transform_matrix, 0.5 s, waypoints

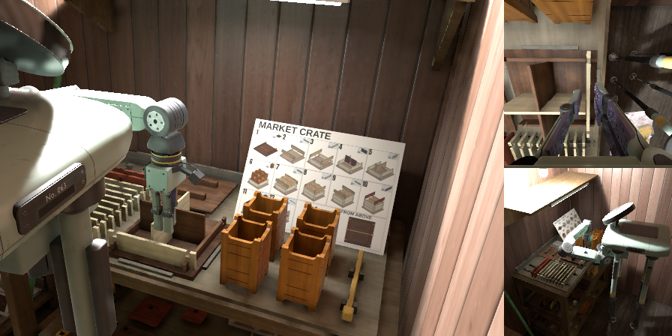R 418 -148 141, 0 1 -100, -99 15 0, 22. Base. Camera -379 -470 663, 90 15 -41, 19 -98 6
matrix: -0.150 -0.989 -0.001 0.418 -0.989 0.150 0.009 -0.148 -0.009 0.002 -1.000 0.141; gripper: 0.022
base: 0.000 0.000 0.000

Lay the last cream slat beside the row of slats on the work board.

matrix: -0.151 -0.989 -0.001 0.416 -0.989 0.151 0.001 -0.153 -0.001 0.001 -1.000 0.073
